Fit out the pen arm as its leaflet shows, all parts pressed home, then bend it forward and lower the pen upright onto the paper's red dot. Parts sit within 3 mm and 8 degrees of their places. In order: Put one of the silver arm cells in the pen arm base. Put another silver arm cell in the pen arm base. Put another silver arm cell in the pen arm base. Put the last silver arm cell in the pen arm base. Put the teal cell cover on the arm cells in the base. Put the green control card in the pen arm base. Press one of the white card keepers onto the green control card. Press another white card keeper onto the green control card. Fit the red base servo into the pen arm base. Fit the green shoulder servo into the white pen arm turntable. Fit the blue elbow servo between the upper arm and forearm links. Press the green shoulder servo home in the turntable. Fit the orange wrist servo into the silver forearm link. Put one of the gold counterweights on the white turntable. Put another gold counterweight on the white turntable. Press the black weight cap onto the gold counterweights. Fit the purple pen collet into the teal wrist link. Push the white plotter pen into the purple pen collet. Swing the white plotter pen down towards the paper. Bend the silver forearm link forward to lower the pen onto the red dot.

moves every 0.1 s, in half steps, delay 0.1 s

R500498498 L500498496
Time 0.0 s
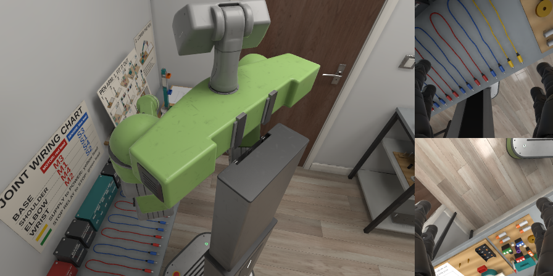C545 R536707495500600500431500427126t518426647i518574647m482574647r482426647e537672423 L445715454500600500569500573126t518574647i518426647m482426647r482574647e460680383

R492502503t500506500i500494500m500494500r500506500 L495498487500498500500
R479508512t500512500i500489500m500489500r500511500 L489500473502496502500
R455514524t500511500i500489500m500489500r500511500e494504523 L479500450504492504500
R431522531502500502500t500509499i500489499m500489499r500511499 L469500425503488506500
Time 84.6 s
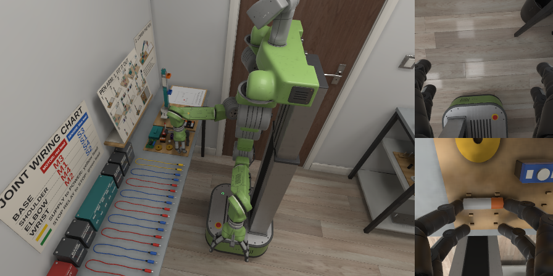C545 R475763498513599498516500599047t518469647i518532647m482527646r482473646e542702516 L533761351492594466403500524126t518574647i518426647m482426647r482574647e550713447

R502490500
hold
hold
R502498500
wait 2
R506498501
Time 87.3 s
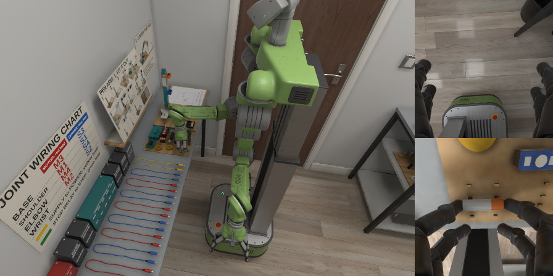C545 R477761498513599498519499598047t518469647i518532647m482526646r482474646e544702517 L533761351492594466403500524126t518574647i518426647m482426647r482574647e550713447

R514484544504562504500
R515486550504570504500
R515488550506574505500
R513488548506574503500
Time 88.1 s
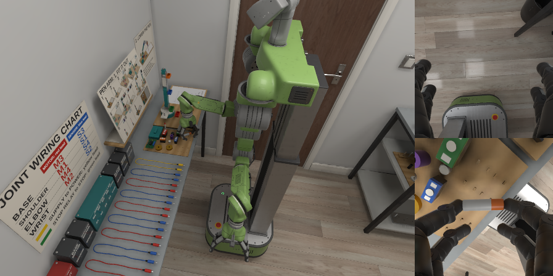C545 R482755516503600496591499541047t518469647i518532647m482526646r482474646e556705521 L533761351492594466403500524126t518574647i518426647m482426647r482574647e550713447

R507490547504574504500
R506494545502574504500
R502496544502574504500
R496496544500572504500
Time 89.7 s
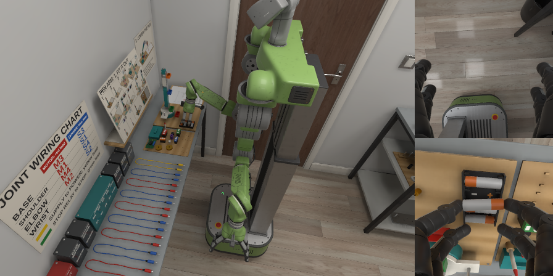C545 R476755551483599502491500400047t518469647i518532647m482526646r482474646e556713523 L533761351492594466403500524126t518574647i518426647m482426647r482574647e550713447

hold
hold
hold
hold
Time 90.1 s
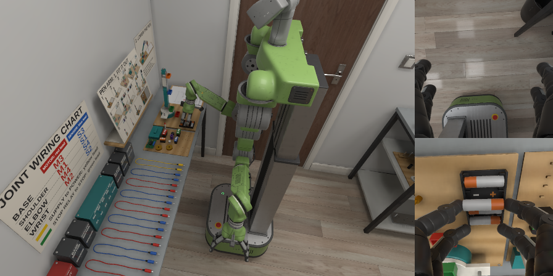C545 R476756552482598502483499401047t518469647i518532647m482526646r482474646e556713523 L533761351492594466403500524126t518574647i518426647m482426647r482574647e550713447

hold
R502498498
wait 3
R500500500
R500504500
R500508500
R500508500
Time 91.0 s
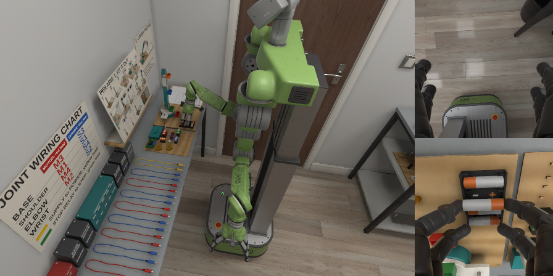C545 R476757552482598502483499401047t518469647i518532647m482526646r482474646e556713523 L533761351492594466403500524126t518574647i518426647m482426647r482574647e550713447

R500508500
R502508500
R502508498
R502508500500498500500
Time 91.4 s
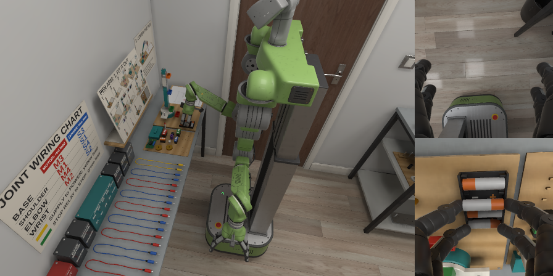C545 R476759552482598502483499401047t518469647i518532647m482526646r482474646e556714523 L533761351492594466403500524126t518574647i518426647m482426647r482574647e550713447

R502506500
R502498500500500500500
hold
hold
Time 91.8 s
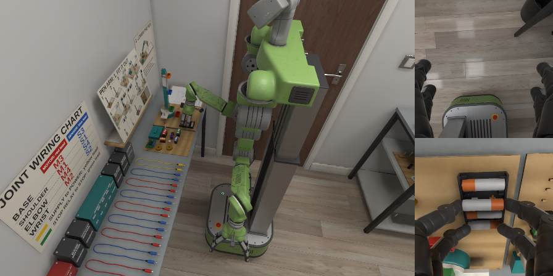C545 R476759552482598502483499401047t518469647i518532646m482526646r482474646e556714523 L533761351492594466403500524126t518574647i518426647m482426647r482574647e550713447

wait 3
Rt500503500i500496500
Rt500501500i500499500
Rt500499500i500501500m500501500r500499500
Rt500499500i500501500m500502500r500498500
Rt500498500i500502500m500503500r500497500
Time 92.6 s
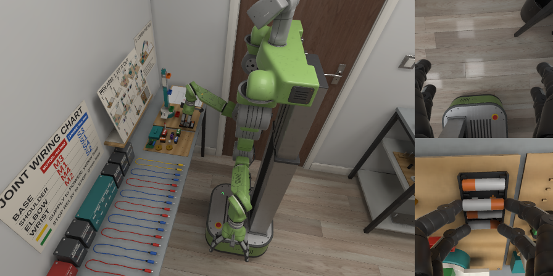C545 R476759552482598502483499401048t518468647i518532647m482526646r482474646e557714523 L533761351492594466403500524126t518574647i518426647m482426647r482574647e550713447

Rt500497500i500503500m500503500r500497500
Rt500495500i500505500m500506500r500494500
Rt500497500i500503500m500507500r500493500
Rt500499500i500501500
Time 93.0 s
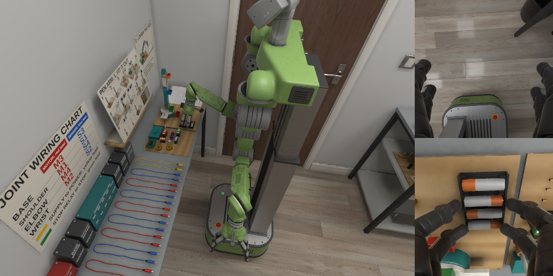C545 R476759552482598502483499401056t518464647i518536647m482531646r482469646e557714523 L533761351492594466403500524126t518574647i518426647m482426647r482574647e550713447

hold
Rm500502501r500498501
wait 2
R502492498
R502488498502500498500t500503500i500497500m500497500r500503500
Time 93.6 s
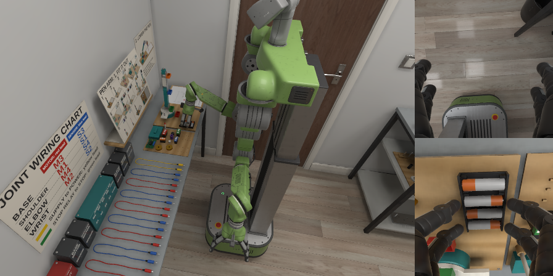C545 R476759552482598502483499401057t518464647i518536647m482536647r482464647e557714523 L533761351492594466403500524126t518574647i518426647m482426647r482574647e550713447

R500490498t500509500i500492500m500491500r500509500
Rt500513500i500488500m500488500r500512500
Rt500512500i500488500m500488500r500513500
R502498500t500503499i500496499m500496499r500504499
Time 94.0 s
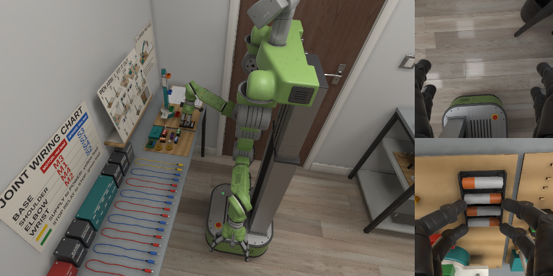C545 R476757551483599503484500401038t518474647i518528647m482527647r482473647e556713523 L533761351492594466403500524126t518574647i518426647m482426647r482574647e550713447

Rt500504499i500495499m500494499r500506499
R502500500t500502500i500497500m500498500r500502500
R502506500t500504499i500496499m500495499r500505499
R502510500
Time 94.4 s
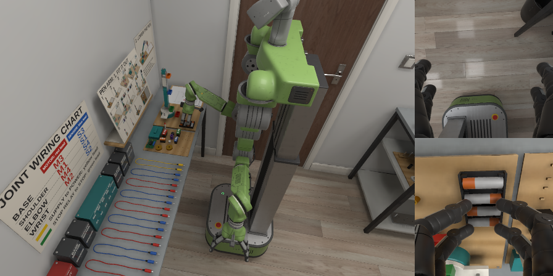C545 R476758551483599503483500401027t518479646i518522646m482521646r482479646e556713523 L533761351492594466403500524126t518574647i518426647m482426647r482574647e550713447

R500508500t500501500i500499500m500499500r500501500
R500504498t500499501i500501501
R500490498t500501501i500499501m500498500r500502500
R496474498498504500500t500501500i500498500m500497499r500503499
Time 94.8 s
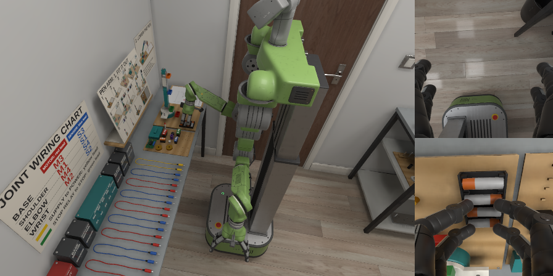C545 R476758551483599503483500401025t518480646i518521646m482520646r482480646e556714523 L533761351492594466403500524126t518574647i518426647m482426647r482574647e550713447

R477454488496520502500t500499500i500500501m500501500r500499500
R456444476494538499500t500499501r500498501
R435444464490556497500t500499501
R422450458488566497500
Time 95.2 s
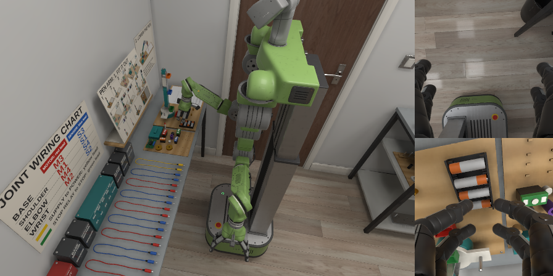C545 R471750549484599503470498405025t518479646i518520647m482519646r482481646e551712524 L533761351492594466403500524126t518574647i518426647m482426647r482574647e550713447

R416454456488572499500
R418460456488574499500
R422474458488576499500
R425490463490576499500
